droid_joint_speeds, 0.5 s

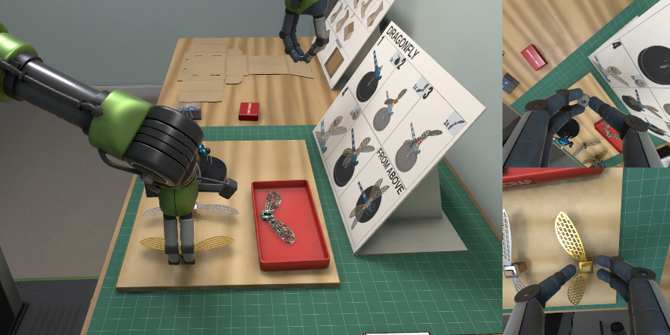R joints 18 13 56 38 -85 63, 485 -282 41, 0 0 -100, 1 -100 0, 29, tips 0 -23 145, 12 23 146, -12 22 147. L joints -7 35 52 28 -56 134, 714 103 211, 0 0 -100, 73 -69 0, 5, tips 0 11 144, 12 -13 146, -12 -8 145. Torso joints 841. Base. Camera 569 -835 544, 3 84 -54, 100 -4 0

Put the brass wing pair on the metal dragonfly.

[0.00, 0.01, -0.04, 0.00, 0.02, -0.02, 0.77, 0.000, 0.000, 0.000, 0.000, 0.000, 0.000, 0.000, 0.000, 0.000, 0.00, 0.00, 0.00, 0.00, 0.00, 0.00, 1.00, 0.000, 0.000, 0.000, 0.000, 0.000, 0.000, 0.000, 0.000, 0.000, 0.000, 0.000, 0.000, 0.000]
